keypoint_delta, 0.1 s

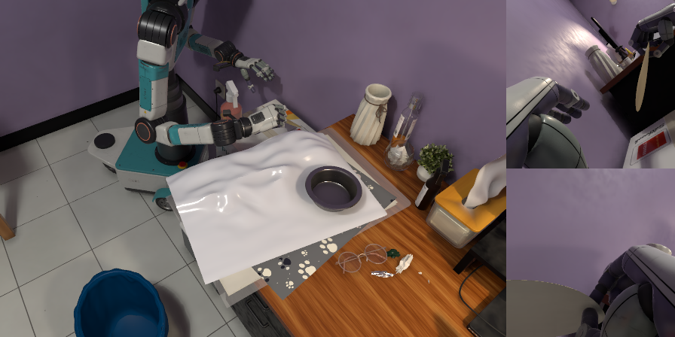R 123 856 995, 71 57 41, 61 -79 6, 0, tips 17 38 104, 20 52 103, 7 33 76, -8 29 69, -17 30 61. L 51 916 1266, 55 64 -54, -46 76 45, 93, tips 15 10 122, 21 -103 119, 4 -105 123, -13 -106 119, -28 -102 98. Camera 1579, 2 74 67, 100 -3 0

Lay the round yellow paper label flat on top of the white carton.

R507550507494507499500501500t501503498i501496498m500500501r500500499l501500501 L500500500
